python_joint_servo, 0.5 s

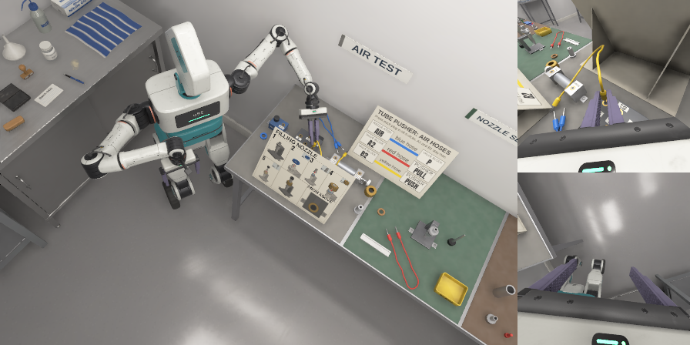R joints 114 45 -87 122 -65 98 -101, 336 -161 1061, 0 0 -100, 0 -100 0, 128. L joints 73 123 -93 117 -45 27 -56, 379 503 961, 76 -24 -60, -29 -96 1, 14. Torso joints 349. Base. Camera 1068 -292 2592, -36 26 -90, 44 89 8
right.servo_j([1.994, 0.793, -1.517, 2.130, -1.127, 1.707, -1.766])
right.gripper.move(0.128)
left.servo_j([1.278, 2.149, -1.626, 2.041, -0.780, 0.472, -0.976])
left.gripper.move(0.014)
torso.move(0.349)
base.move(0.000, 0.000, 0.000)

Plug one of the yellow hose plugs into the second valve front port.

right.servo_j([1.993, 0.791, -1.518, 2.127, -1.128, 1.707, -1.767])
left.servo_j([1.340, 2.144, -1.713, 2.030, -0.752, 0.448, -1.049])
left.gripper.move(0.000)
